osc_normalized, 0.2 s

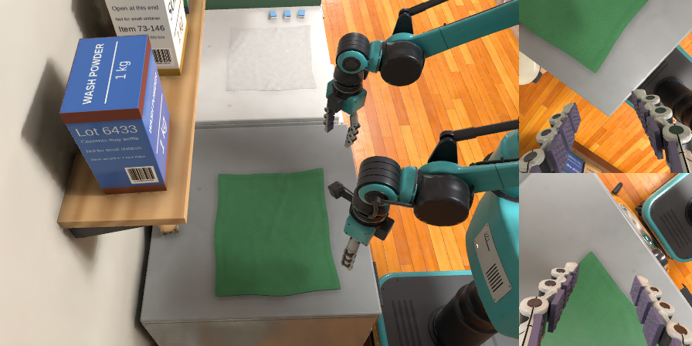R 477 -285 171, -1 0 -100, -64 77 0, 58. L 484 52 179, 0 0 -100, -61 -79 0, 58. Camera 675 472 1048, 1 -59 -81, -100 2 -3

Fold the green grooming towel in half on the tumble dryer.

[0.063, 0.045, -0.162, 0.010, -0.013, 0.388, 0.13, 0.042, -0.034, -0.181, -0.002, -0.011, -0.380, 0.13]
